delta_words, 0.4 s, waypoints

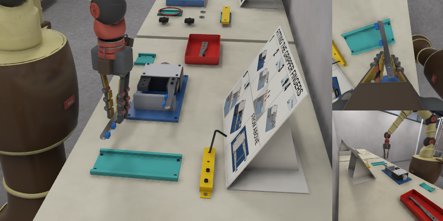R -136 580 992, 0 100 -1, -93 0 37, 21. Base. Camera 691, -1 50 86, 100 1 0

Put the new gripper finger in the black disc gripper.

R right 35 up 13 away 152 tipaway 1 ccw 3 close 6 B500500500
